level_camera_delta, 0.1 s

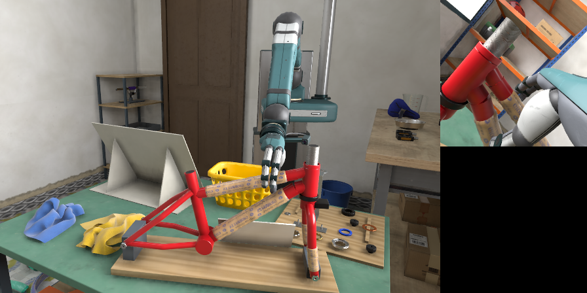R 121 267 670, -12 87 -48, -24 -49 -84, 76, tips 15 2 124, 21 92 125, 4 93 125. Base. Camera 1234, 0 26 97, 100 -2 0

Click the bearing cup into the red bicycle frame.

R503493509500500500501t500500500i500500500m500500500
